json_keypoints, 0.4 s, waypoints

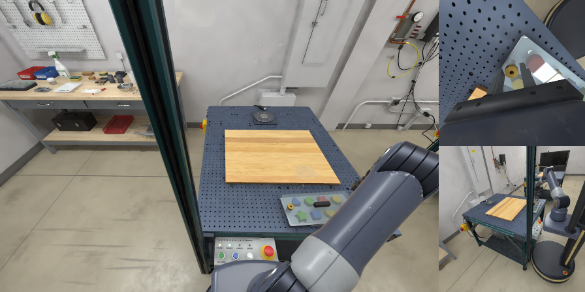R 411 -452 69, 0 0 -100, -81 59 0, 36. Base. Head 0 43. Camera 24 152 776, 73 0 -68, 0 -100 0
{"arm": {"points": [412.0, -451.6, 189.3, 433.9, -467.9, 69.2, 389.0, -435.3, 69.5]}, "base": [0.0, 0.0, 0.000], "head": [0.001, 0.750]}

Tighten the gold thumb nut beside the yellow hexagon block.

{"arm": {"points": [410.7, -451.9, 189.6, 437.9, -444.6, 69.7, 384.3, -459.1, 69.6]}, "base": [0.1, 0.0, 0.000]}
